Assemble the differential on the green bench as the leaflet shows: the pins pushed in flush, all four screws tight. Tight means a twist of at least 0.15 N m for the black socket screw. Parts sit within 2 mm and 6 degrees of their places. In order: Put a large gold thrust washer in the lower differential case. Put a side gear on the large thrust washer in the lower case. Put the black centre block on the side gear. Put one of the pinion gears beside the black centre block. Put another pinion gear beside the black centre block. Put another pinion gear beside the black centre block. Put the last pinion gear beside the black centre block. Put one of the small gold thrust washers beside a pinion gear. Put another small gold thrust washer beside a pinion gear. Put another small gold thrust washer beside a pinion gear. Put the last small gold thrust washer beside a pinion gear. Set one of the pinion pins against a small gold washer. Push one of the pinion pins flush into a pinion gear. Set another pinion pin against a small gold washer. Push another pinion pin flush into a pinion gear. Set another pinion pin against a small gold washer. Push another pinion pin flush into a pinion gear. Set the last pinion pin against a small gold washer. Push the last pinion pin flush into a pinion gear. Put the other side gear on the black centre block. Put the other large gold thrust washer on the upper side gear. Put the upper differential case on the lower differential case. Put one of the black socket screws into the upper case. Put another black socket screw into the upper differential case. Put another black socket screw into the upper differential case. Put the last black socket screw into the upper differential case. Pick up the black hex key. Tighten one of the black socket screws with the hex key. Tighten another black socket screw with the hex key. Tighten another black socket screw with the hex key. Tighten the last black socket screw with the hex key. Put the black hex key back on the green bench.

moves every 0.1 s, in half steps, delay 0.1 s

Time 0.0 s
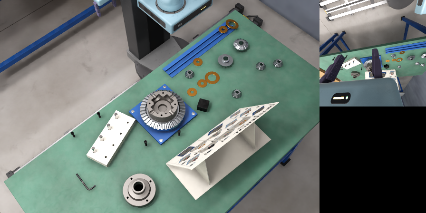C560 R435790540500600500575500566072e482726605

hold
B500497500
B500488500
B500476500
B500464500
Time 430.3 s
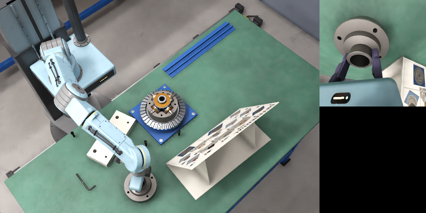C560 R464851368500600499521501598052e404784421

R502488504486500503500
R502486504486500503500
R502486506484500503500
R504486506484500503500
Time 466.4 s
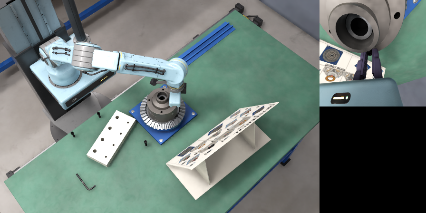C560 R500832446500600500507500600012e421761449

hold
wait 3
R500500498500500500514
R498500498500500500507
hold
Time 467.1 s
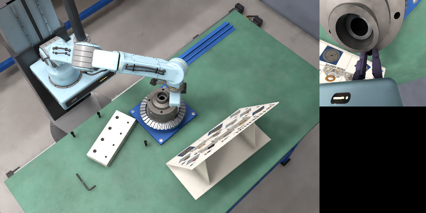C560 R500832446500600500506500600023e421760449

hold
R500500500
R500498502
R500498504
hold
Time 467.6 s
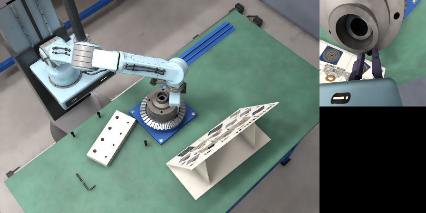C560 R500831446500600500507500600019e421760449

hold
hold
R502492500
R502482500500500500505
R502472500
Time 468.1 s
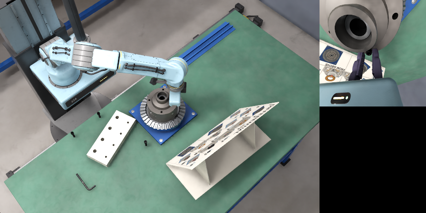C560 R500831446500600500507500600019e421760450

R502466500
R496462496500504500500
R489462485500510500500
R476474468500520500500
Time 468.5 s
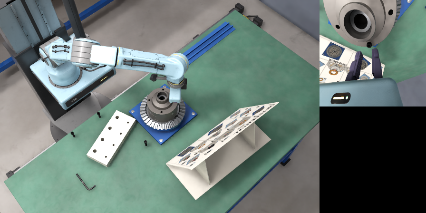C560 R500824446500600500508500600024e420758452

R465488453500528500500
R464496447500534500503
R464498447500534500503
R464498447502534500496e471496482
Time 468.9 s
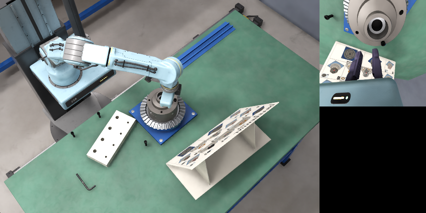C560 R492820436501600499531500595027e412754450

R460496445500534500500
R459500449500534502500
R461504453500534502500
R461514451500534500500
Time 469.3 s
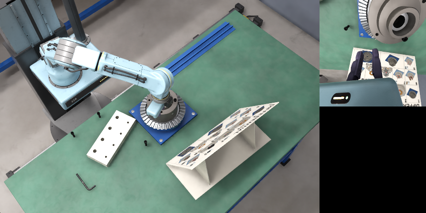C560 R485819425500600500552500586022e408753448

R461524453500534500500e473502480
R467538460500532500500
R470550466500528500500
R472554470500526500500
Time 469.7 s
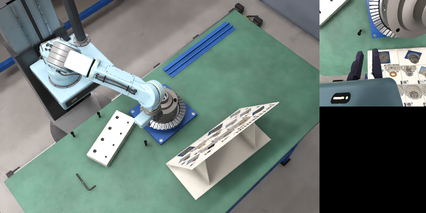C560 R476826414500600500574500567022e402754443

R474552472500526500500
R478556474500522500500
R485556481500514500500
R493552491500506500500
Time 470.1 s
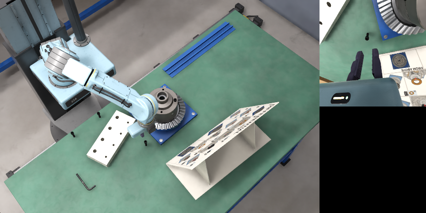C560 R470839409500600500584500554022e401757438

R498546498e503520482
R500538500
R500534500
R502528502
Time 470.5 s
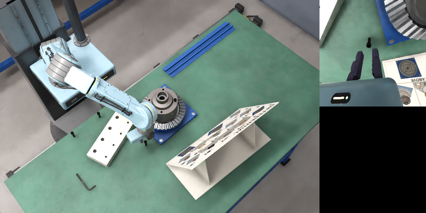C560 R470848408500600500585500552022e402761435

R502526502
R500522502
R500516500
hold
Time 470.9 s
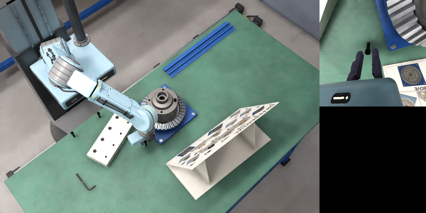C560 R470854408500600500585500552022e403763434

hold
hold
R498500498500500500497
R496502498500500500493
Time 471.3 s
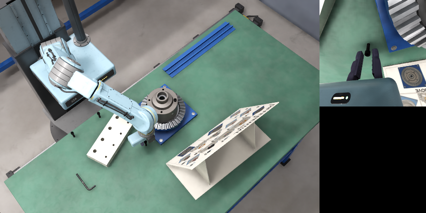C560 R470854408500600500585500552022e403763434

R496502498
R496500498
R498500498500500500497
hold
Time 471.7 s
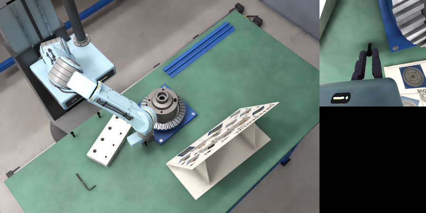C560 R469854408500600500585500552013e403763434

R500500500500500500494
R500500500500500500494
R500500500500500500494
hold
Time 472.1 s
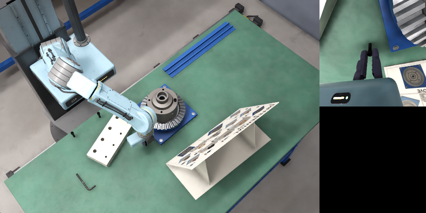C560 R469854408500600500585500552012e403763434

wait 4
R500492502
R498482502
R498472500
R500466498
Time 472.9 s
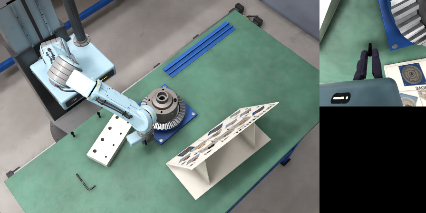C560 R469851408500600500585500552012e402761435

R498458498
R498452500
R502444504500504500500e489480515
R507440511500508500500
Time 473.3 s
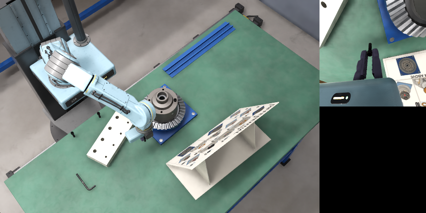C560 R469840408500600500586500551012e400757438

R517442519500516500500
R524444528500522500500
R526450532500526502500
R526456534500530500500
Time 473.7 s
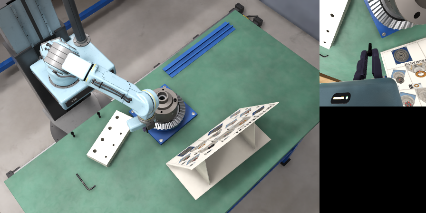C560 R473827413500600499593500537012e402752445

R527464538500530500500
R529468540500530500500
R531476542500530500500
R529486540500528500500e519496517
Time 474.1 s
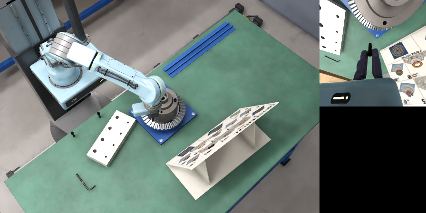C560 R480821422500600499599500515012e406749451

R528492536500524500500
R524498530502522500500
R518504525500518500500
R515506521500512500500
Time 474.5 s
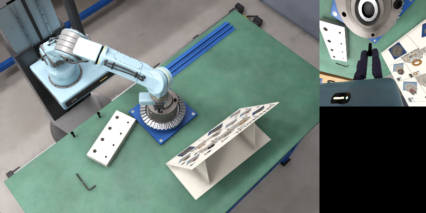C560 R485820429499600500600501497012e410749454

R509512515500508500500
R504518506
R500518502
R500516500
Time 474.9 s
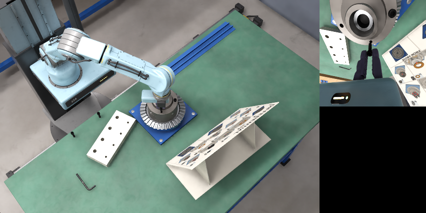C560 R486823431499600500600500494012e412750455

R500510500
hold
hold
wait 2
R502502498
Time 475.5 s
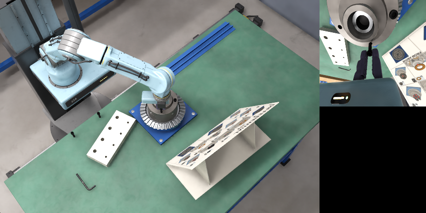C560 R486824431499600500600501494012e412750454

hold
R502504500
hold
R500502500
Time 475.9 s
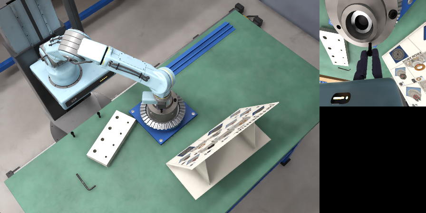C560 R487825431499600500600501494012e412750454

R500504500
R498504500
R498504500
R500504500
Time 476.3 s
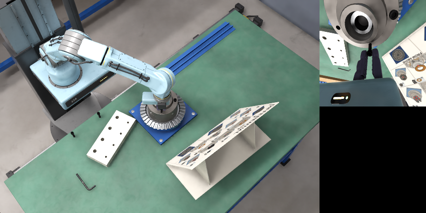C560 R487826431499600500600501494012e412751454

R500506500
R500506500
R500508500
R500508500
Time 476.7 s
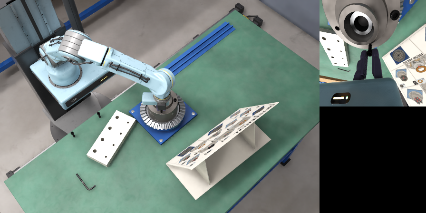C560 R486827431499600500600501494012e412751454

R500508500
R500508500
R502510500
R502508502
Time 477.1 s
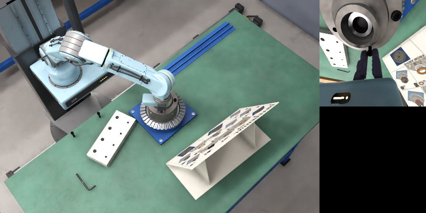C560 R487829431499600500600501494012e413752453

R500506502
R500506500
R500506498
R500506500
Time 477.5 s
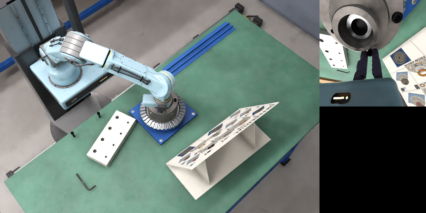C560 R487831431499600500600501494012e413752453

R500506502
R500506500
R502504500
R502500500
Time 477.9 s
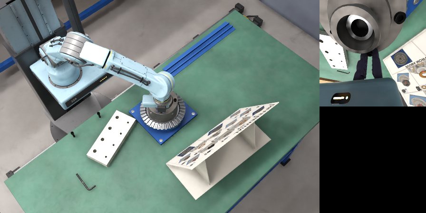C560 R486832431499600500600501494012e413752453

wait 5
R504500500500500498514
R504500500500500498507
hold
hold
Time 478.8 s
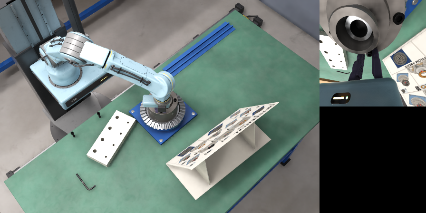C560 R487832431500600500600500494019e413752453

R502498500
R504496500
R504496500
R504498500500500500504
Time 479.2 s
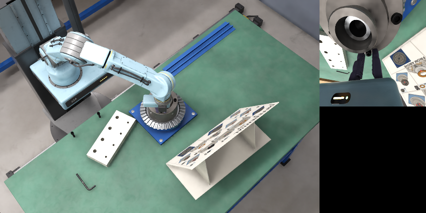C560 R487831431500600500600500494019e414752453

hold
R500502500
R498502500500500500497
hold
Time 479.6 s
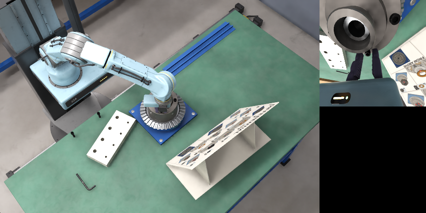C560 R488831431500600500600500494023e414752453

hold
R500498500
R502490500
R502482500
R500474502500500500504
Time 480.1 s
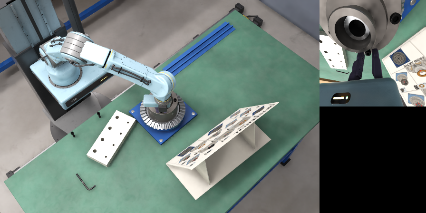C560 R488831431500600500600500494020e414752453

R496468502
R488460501500496500500
R478460500500488500500
R462470503500478500500
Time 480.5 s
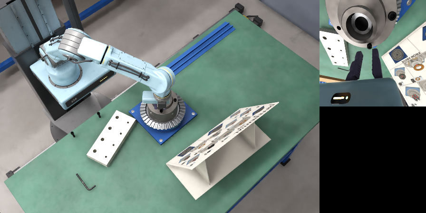C560 R486824432500600500600500495024e412749455

R446484504500472500500
R435492506500468500500
R433496505500466502503
R431498507500464502503
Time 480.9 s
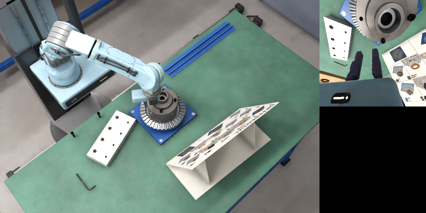C560 R474819433500600500598500519024e399741458

R431500509500464500503e443474512
R431500507500466500495
R431502505500466500500
R431508509502464500500
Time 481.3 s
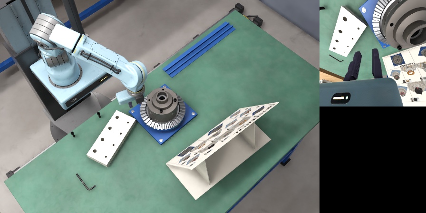C560 R458819434500600499590500544023e387735462

R433514513502464502500
R437520516500464502500
R441524516500466500500
R441528514500466500500
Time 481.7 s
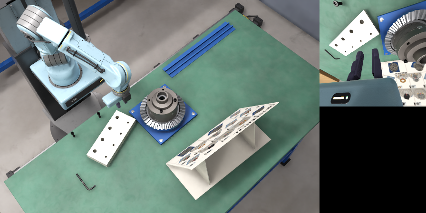C560 R446822437500600500576500565022e380732466

R439530514500466500500
R439528518500466500500
R439528518500464500500e469490518
R439532516500466500500
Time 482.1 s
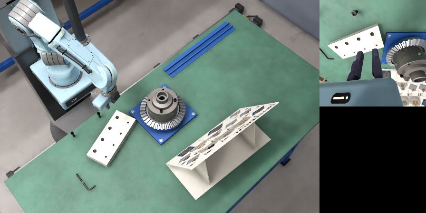C560 R430829441500600500554500584022e371729472

R441536512500468500500
R453542509500476500500
R466550506500484500500
R478552502500492502500
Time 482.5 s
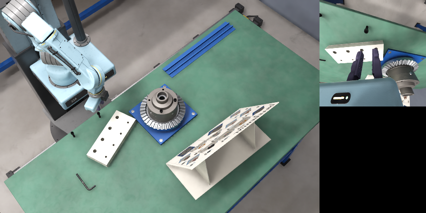C560 R419838444501600500534500594022e368729470

R486548503
R492540501
R494532502
R496528500
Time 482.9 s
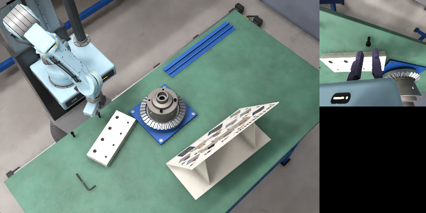C560 R416848444500600500532500595022e371732463

R498526500
R500524500
R502518502
R502510502
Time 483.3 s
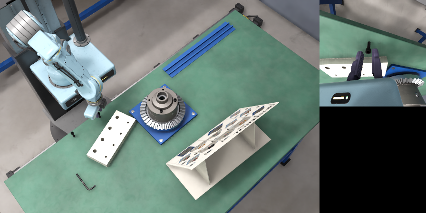C560 R416854444500600500532500595022e374735459

R500502500
hold
hold
R498500498500498500497
R498500494500498500493
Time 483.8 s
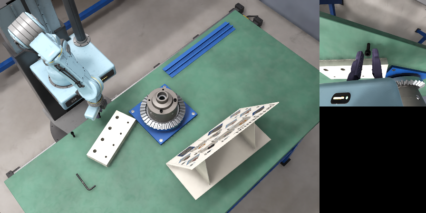C560 R416854444500600500532500595022e374735459

R498500494
R498500496
hold
hold
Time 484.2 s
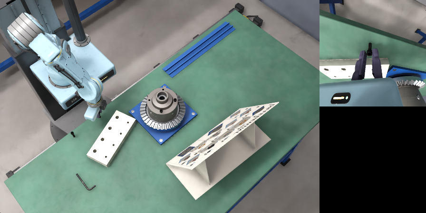C560 R415854443500600500531500595015e373735459

R500500500500500500497
hold
R500500500500500500494
R500500500500500500494
